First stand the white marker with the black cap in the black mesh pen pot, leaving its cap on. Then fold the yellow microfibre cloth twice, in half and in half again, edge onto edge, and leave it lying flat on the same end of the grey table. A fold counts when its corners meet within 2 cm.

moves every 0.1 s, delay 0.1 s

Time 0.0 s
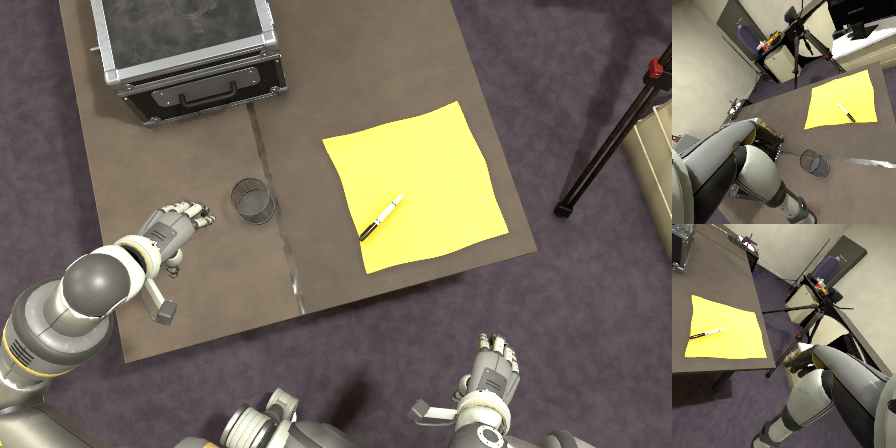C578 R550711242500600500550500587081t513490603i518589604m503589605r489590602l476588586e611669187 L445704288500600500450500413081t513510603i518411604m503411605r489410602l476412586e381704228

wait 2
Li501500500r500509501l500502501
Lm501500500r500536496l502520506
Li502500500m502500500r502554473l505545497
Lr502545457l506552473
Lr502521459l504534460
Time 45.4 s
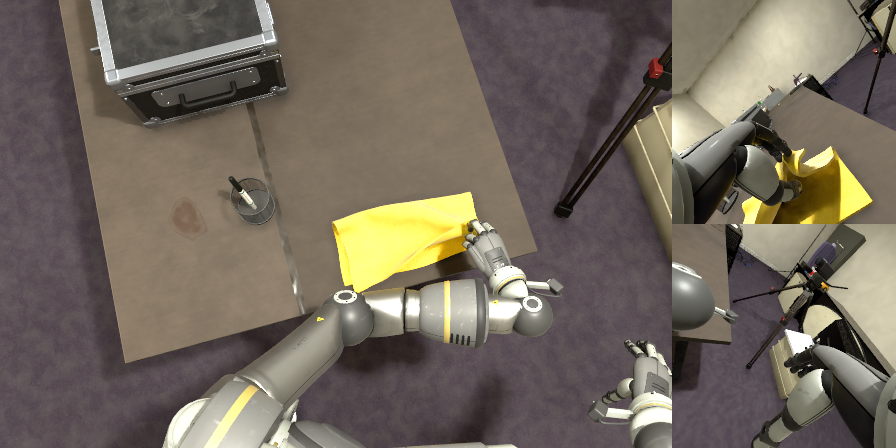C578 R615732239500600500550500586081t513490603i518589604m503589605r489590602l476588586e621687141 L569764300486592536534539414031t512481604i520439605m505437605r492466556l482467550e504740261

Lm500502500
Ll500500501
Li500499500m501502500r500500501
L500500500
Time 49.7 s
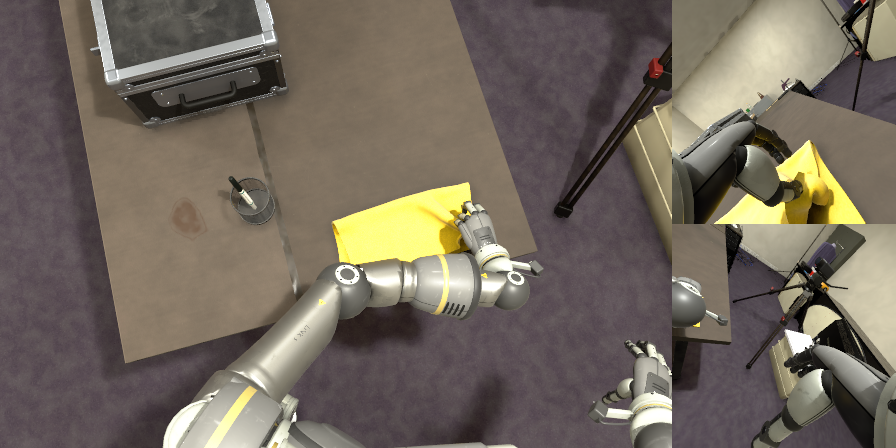C578 R615732239500600500550500586081t513490603i518589604m503589605r489590602l476588586e621687141 L570780312490592537524539411030t513482604i520440605m505439605r492466556l482467550e502730272

L503507489
L501503495
L500500499
hold
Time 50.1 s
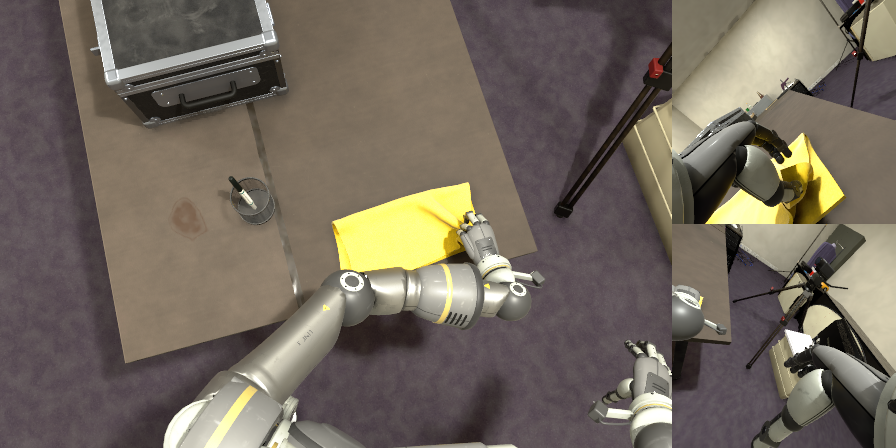C578 R615732239500600500550500586081t513490603i518589604m503589605r489590602l476588586e621687141 L571782308490592537524539411030t513482604i520440605m505439605r492466556l482467550e504732269

hold
L501501499
L505502494496500499500e505497498
L510503489493500498500e508496496
L514503487492500497500e510497494
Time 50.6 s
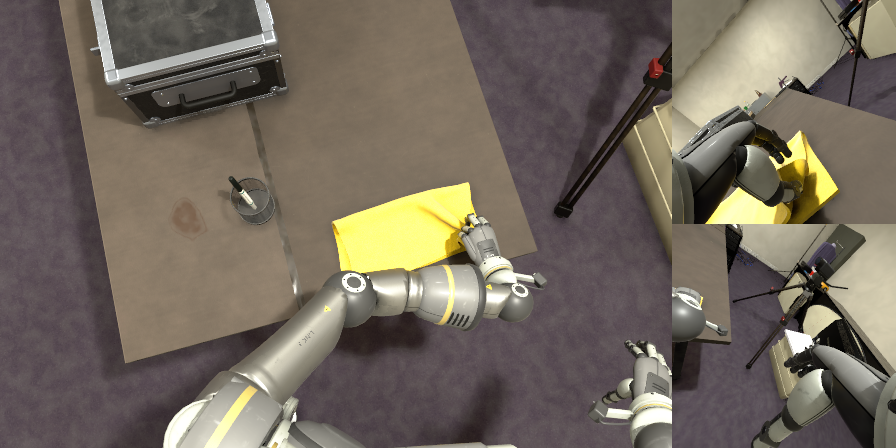C578 R615732239500600500550500586081t513490603i518589604m503589605r489590602l476588586e621687141 L572783307490593535525537410030t513482604i520440605m505439605r492466556l482467550e504732269

L514504485491500497500e511496494
L512502486491500498500e509493497
L510495486492500498500e506492501
L502481486495500499500e498488512
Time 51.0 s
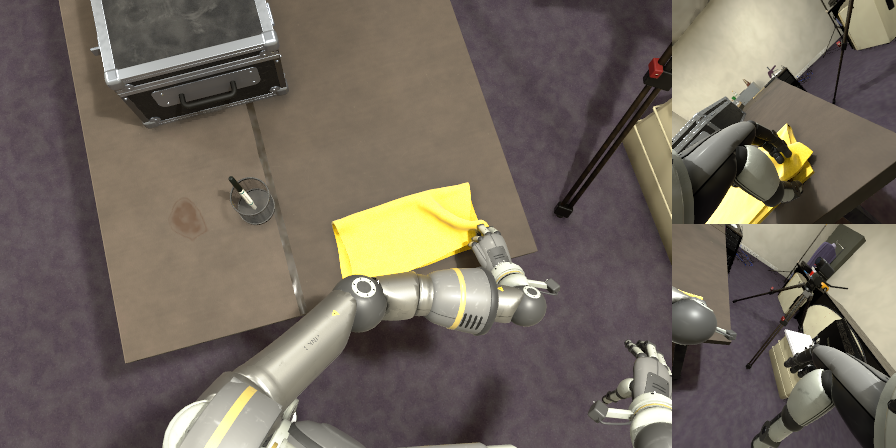C578 R615732239500600500550500586081t513490603i518589604m503589605r489590602l476588586e621687141 L578784300494597522526523406030t513482604i520440605m505439605r492466556l482467550e508730267

L491468486t500501500i500499500e489486522
L475468487499499500500e478486529
L462478486498497500500t500502500i500498500m500499500e469493528
L453489488498496500500e464498526
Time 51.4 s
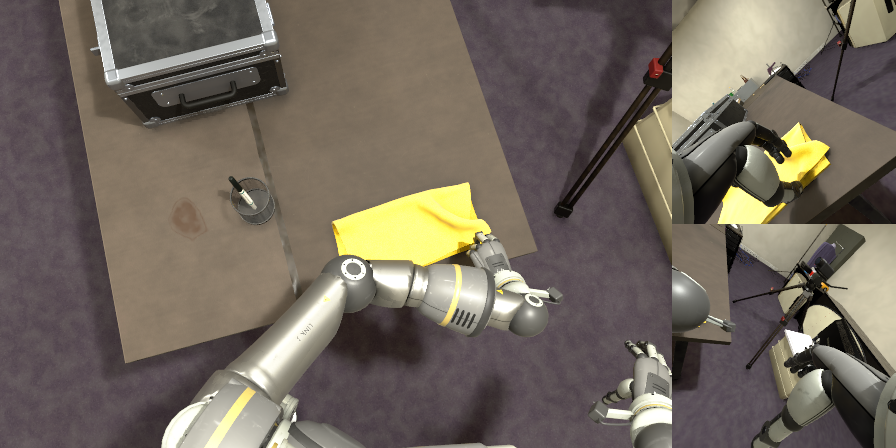C578 R615732239500600500550500586081t513490603i518589604m503589605r489590602l476588586e621687141 L574774294495598519526520405031t513482604i520439605m505439605r492466556l482467550e504725275

L450497489498496499500t500502500i500498500m500498500e465487528
L448501490498496500500e469475530
L447501491498495500500t500502500i500498500m500498500e471472527
L446503490498495500500e470478521
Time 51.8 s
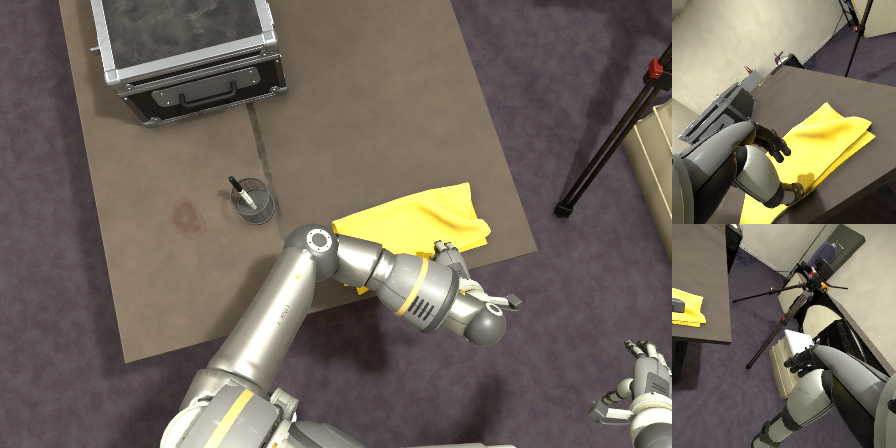C578 R615732239500600500550500586081t513490603i518589604m503589605r489590602l476588586e621687141 L551771288495599516532517407035t513484604i520437605m505437605r492466556l482467550e490719287

L447502490498495500500t500502500i500498500m500498500e470481517
L447501489498496500500e469485514
L448501490498496500500m500498500e468488512
L449502490498496500500t500502500i500499500e467491509
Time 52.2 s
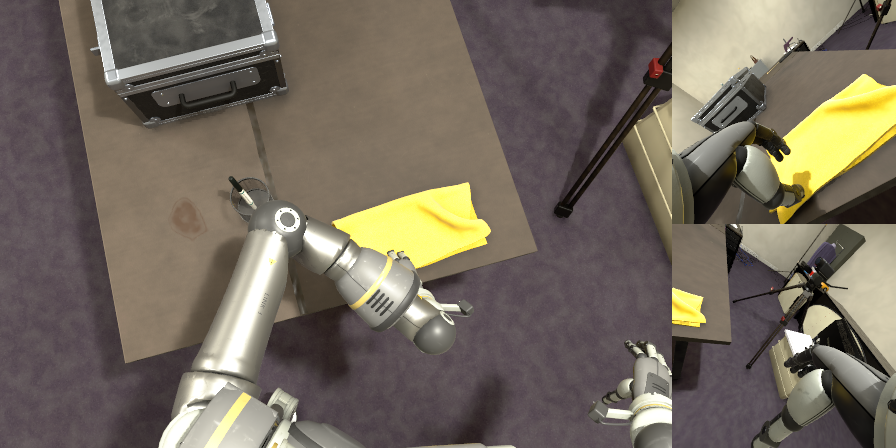C578 R615732239500600500550500586081t513490603i518589604m503589605r489590602l476588586e621687141 L529772284495599513538514408038t513486604i520435605m505435605r492466556l482467550e477711294

L451502490498496500500i500498500e468492507
L460501492498496500500m500499500e473495504
L473501495e480497502
L486500498
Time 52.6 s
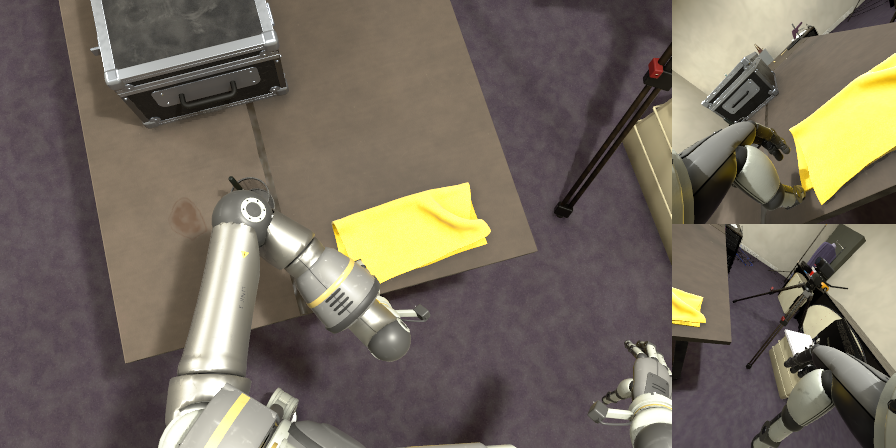C578 R615732239500600500550500586081t513490603i518589604m503589605r489590602l476588586e621687141 L510772280495599510543512410041t513488604i520434605m505434605r492466556l482467550e463707298

hold
hold
hold
L506510502500501500500
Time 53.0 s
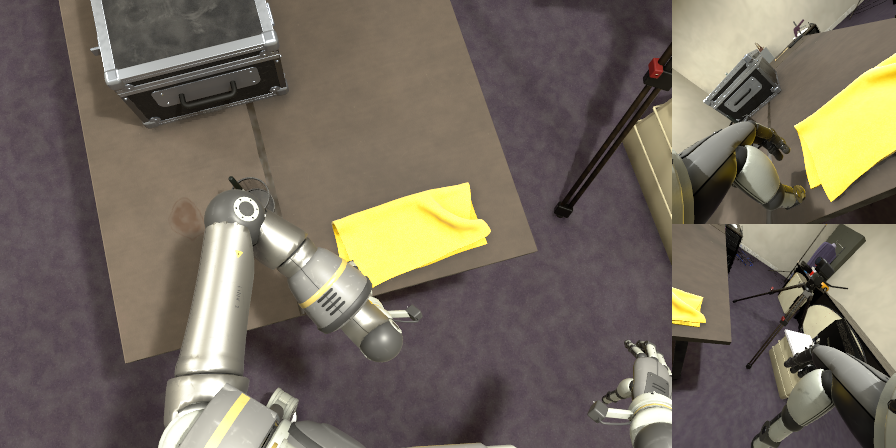C578 R615732239500600500550500586081t513490603i518589604m503589605r489590602l476588586e621687141 L508772280495599510543512410042t513488604i520433605m505433605r492466556l482467550e461707298

L511521504500503500500
L514529505500505500500e513511496
L515531506500505500500e515511496
L512526504500504500500e511510496
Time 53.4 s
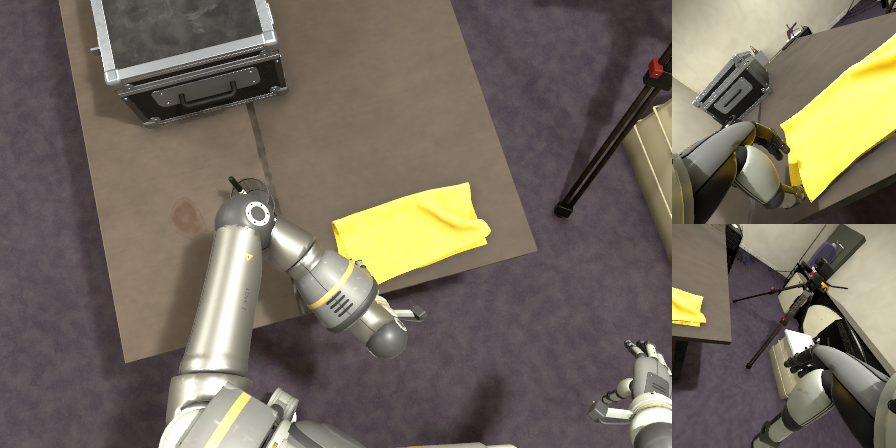C578 R615732239500600500550500586081t513490603i518589604m503589605r489590602l476588586e621687141 L513782282495599511539512408042t513488604i520433605m505433605r492466556l482467550e464710297

L506520502e506509496
L503515501
L501513501t500498500i500501500m500502500
L499508502t500496500i500504500m500504500
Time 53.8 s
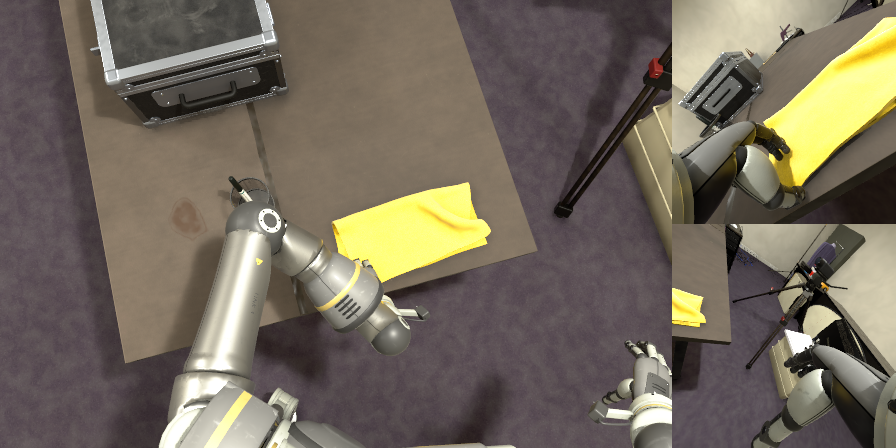C578 R615732239500600500550500586081t513490603i518589604m503589605r489590602l476588586e621687141 L515790283495599511536512408042t513488604i520433605m505433605r492466556l482467550e467714295

L498502504t500495500i500502500m500502499r500500499
L498500505t501489499i500505500m500505499r500500498l500500498
L498500505t501482496i499508499m500508498r500500497l501500498
L498500505t502480495i499510499m500510498
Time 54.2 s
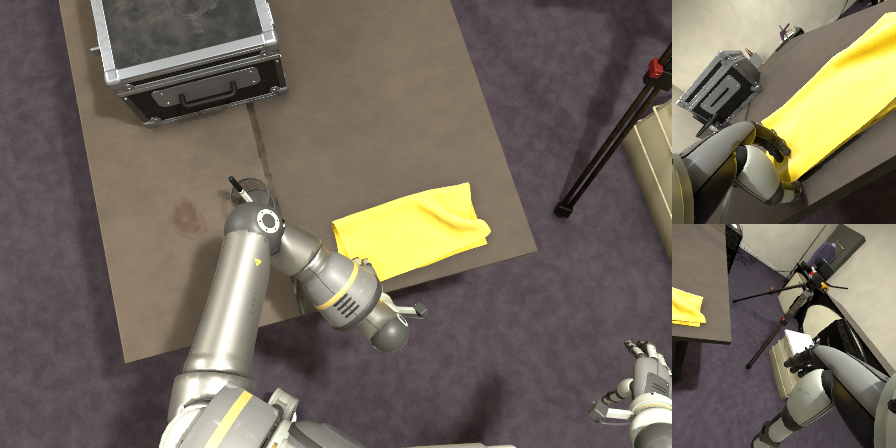C578 R615732239500600500550500586081t513490603i518589604m503589605r489590602l476588586e621687141 L515791284495599511536512407030t513480604i520438605m505438604r492466555l482467549e467715295

L498500505t501484496i499509499m500509498r500500498l501500498
L498499505t501490497i500508498m500508498r500500498
L498499504t500494499i500506499m500506499r500500498l500500498
L499500503t500494498i500506499m500506499r500500498l500500498
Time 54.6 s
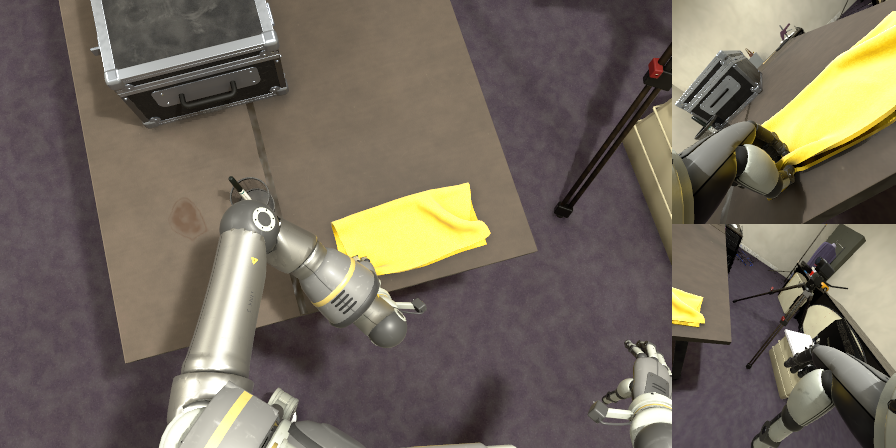C578 R615732239500600500550500586081t513490603i518589604m503589605r489590602l476588586e621687141 L514791286495599511536512407004t514464600i519447604m505448602r492466552l483467547e465714295

Lt500493498i500506499r500500498
Lt500492497i499507498m500506498r500500498l500500498
Lt501491497i499507498m500506498r500500498
Lt501490496i499508498m500507498r500499498l500499498
L499500501
hold
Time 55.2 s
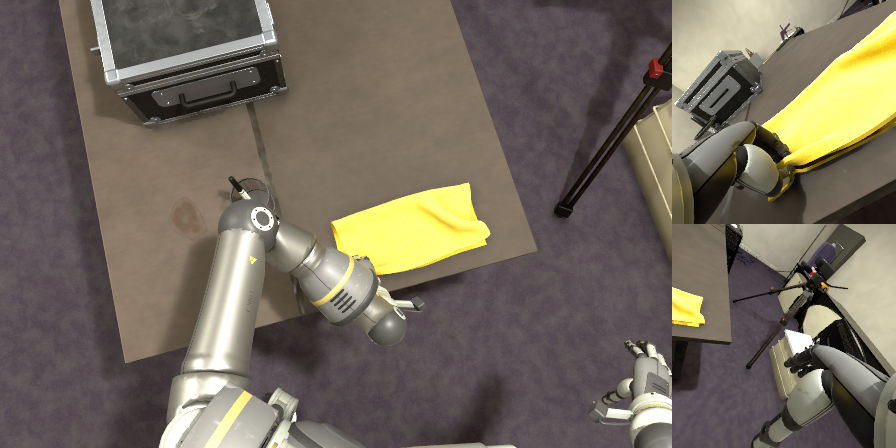C578 R615732239500600500550500586081t513490603i518589604m503589605r489590602l476588586e621687141 L514791287496599511536512408002t514464601i519448604m506450603r492466549l482467544e464714296

Lt500489496i499509497m499507497r499499499l500499499
hold
hold
Lm499508497r500499499
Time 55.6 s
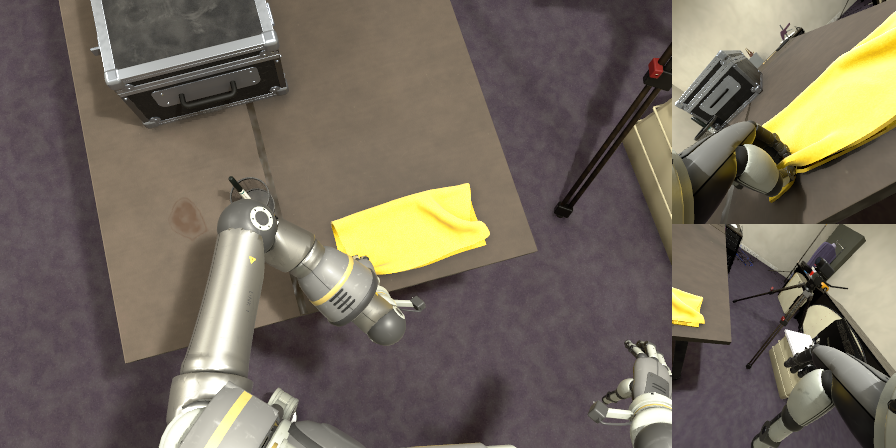C578 R615732239500600500550500586081t513490603i518589604m503589605r489590602l476588586e621687141 L514791287496599511536512407002t514464602i519449605m505450604r491465547l482465543e464713296

L498495502t501488495
L494487505i499509497e492488505
L491481508e488483506
L491480508i499509497e486483505
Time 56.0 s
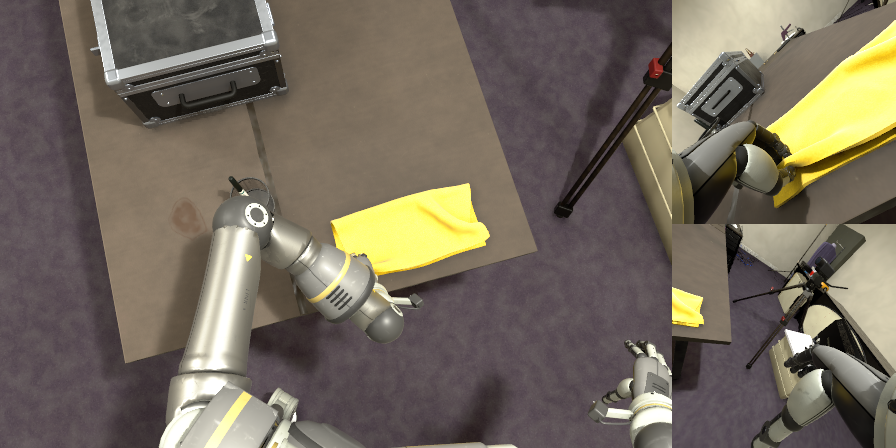C578 R615732239500600500550500586081t513490603i518589604m503589605r489590602l476588586e621687141 L512787288496599511536512407002t514465602i519449605m504451604r492464547l482465543e463711296

L493485506e489488503
L496493503e494495502
hold
hold
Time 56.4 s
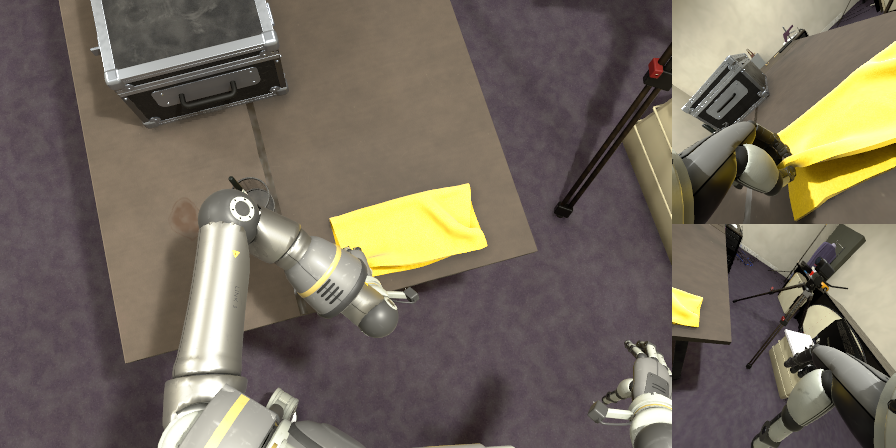C578 R615732239500600500550500586081t513490603i518589604m503589605r489590602l476588586e621687141 L509782290496599511536511407002t514465602i520449605m504451604r492464547l482465543e458706298

hold
hold
L498503501499503500500
L496506501498505499500
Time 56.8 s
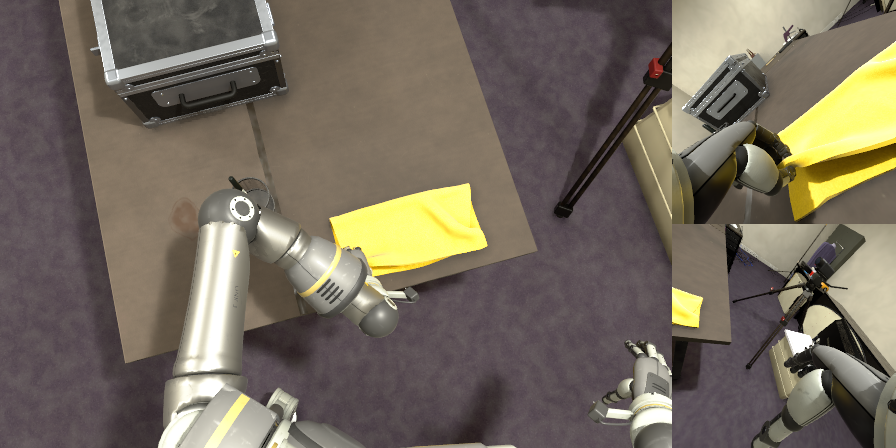C578 R615732239500600500550500586081t513490603i518589604m503589605r489590602l476588586e621687141 L509782290496599511536512408002t514465602i520449605m504451604r492464547l482465543e458706298

L494506501497505499500
L495507500497505499500
L495508500497505499500
L495510499497505499500t500487495
